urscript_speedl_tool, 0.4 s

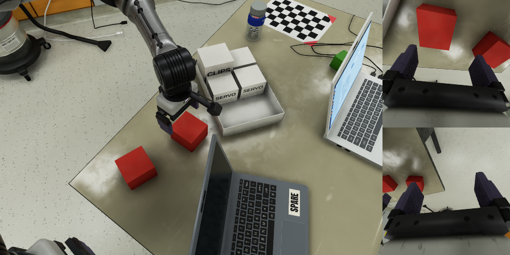R -195 423 -1, 0 100 0, -67 0 -74, 94. L -50 588 394, 0 100 0, -64 0 -77, 94. Base. Camera 735, -3 86 52, 100 3 0

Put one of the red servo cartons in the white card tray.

speedl(in_tool([0.000, 0.000, 0.000, 0.00, 0.00, 0.00]), a=5) # right
rq_move(0) # right
speedl(in_tool([0.011, -0.049, 0.104, -0.01, -0.01, -0.03]), a=5) # left
rq_move(0) # left
set_base([0.000, 0.000, 0.000])
